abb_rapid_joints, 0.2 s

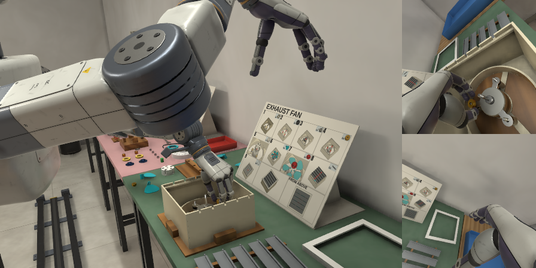R joints 101 29 -66 86 -114 99 -129, 623 -123 1260, 0 0 -100, 100 0 0, 96, tips 15 -12 123, 21 106 124, 4 106 125, -13 107 122, -28 104 102. L joints 42 46 -57 106 59 -54 -11, 524 131 865, 10 2 -99, -52 86 -3, 21, tips 15 -29 124, 24 -64 125, 6 -65 125, -10 -41 61, -22 -40 55. Torso joints 729. Base. Camera 353 -762 1346, 14 95 -29, 98 -17 -8
T_ROB_R: MoveAbsJ [100.6,28.7,-65.6,86.2,-113.8,98.5,-129.2], vmax, fine, tool0;
T_ROB_R: g_MoveTo 96.0;
T_ROB_R: Set_thumb [15.0,-12.0,123.1];
T_ROB_R: Set_index [21.1,105.6,124.2];
T_ROB_R: Set_middle [4.0,106.2,125.3];
T_ROB_R: Set_ring [-12.5,106.7,121.6];
T_ROB_R: Set_little [-28.1,104.4,102.2];
T_ROB_L: MoveAbsJ [41.5,45.8,-57.3,106.1,59.5,-53.9,-11.4], vmax, fine, tool0;
T_ROB_L: g_MoveTo 20.6;
T_ROB_L: Set_thumb [15.5,-28.9,124.2];
T_ROB_L: Set_index [23.7,-64.4,124.9];
T_ROB_L: Set_middle [6.2,-64.7,125.0];
T_ROB_L: Set_ring [-10.0,-40.9,61.2];
T_ROB_L: Set_little [-21.8,-40.3,55.4];
Set_torso [729.3];
Set_base [0.0,0.0,0.0];

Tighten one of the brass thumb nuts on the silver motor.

T_ROB_R: MoveAbsJ [100.7,28.7,-65.7,86.1,-113.8,98.6,-129.3], vmax, fine, tool0;
T_ROB_R: Set_thumb [14.9,-11.9,123.1];
T_ROB_L: MoveAbsJ [32.4,40.8,-48.8,111.9,34.8,-64.3,21.4], vmax, fine, tool0;
T_ROB_L: g_MoveTo 20.8;
T_ROB_L: Set_thumb [15.3,-29.2,124.2];
T_ROB_L: Set_index [23.7,-64.0,124.9];
T_ROB_L: Set_middle [6.3,-64.4,125.0];
T_ROB_L: Set_ring [-10.0,-40.7,62.7];
T_ROB_L: Set_little [-20.9,-39.3,58.1];
Set_torso [728.3];
Set_base [0.0,0.1,0.0];
